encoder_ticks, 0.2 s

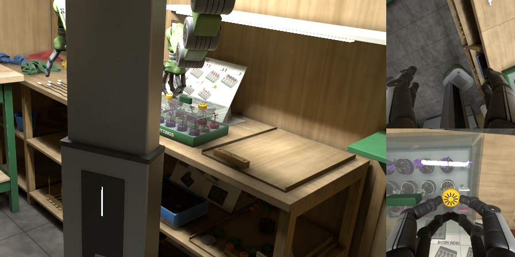R joints -30 41 5 56 135 127 96, 567 86 983, 0 0 -100, 35 94 0, 28, tips 18 -21 146, 18 23 146, -18 4 145, -18 -5 145. L joints 46 -30 85 62 112 157 -164, 332 462 1064, 0 0 -100, 64 -77 0, 126, tips 18 74 147, 18 -74 147, -18 -74 147, -18 74 147. Torso joints 843. Base. Camera -1144 -560 1473, 90 29 -33, 33 -94 8
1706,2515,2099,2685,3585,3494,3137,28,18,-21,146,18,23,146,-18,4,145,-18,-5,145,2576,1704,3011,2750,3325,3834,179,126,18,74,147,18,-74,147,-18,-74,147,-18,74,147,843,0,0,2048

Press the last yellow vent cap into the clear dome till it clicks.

1706,2522,2086,2674,3600,3467,3152,14,18,5,134,18,-14,128,-18,-28,122,-18,27,123,2575,1709,3008,2747,3325,3834,180,126,18,74,147,18,-74,147,-18,-74,147,-18,74,147,842,0,0,2048
